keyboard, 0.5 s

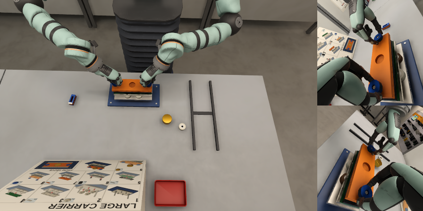R -164 676 388, -1 100 0, 93 1 -37, 12, tips 14 21 104, 13 56 105, 5 37 57. L -25 674 386, 1 100 0, 81 -1 58, 12, tips 12 -22 104, 13 -56 106, 5 -36 57. Base. Camera 792, 2 92 39, 100 -3 0

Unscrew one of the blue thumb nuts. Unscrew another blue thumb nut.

R> r1 q3 x12 thumb 0 3 0 index 0 -2 0 middle 0 1 -3 L> r1 s1 q3 x12 thumb 0 3 1 index -1 -5 2 middle 0 0 -1
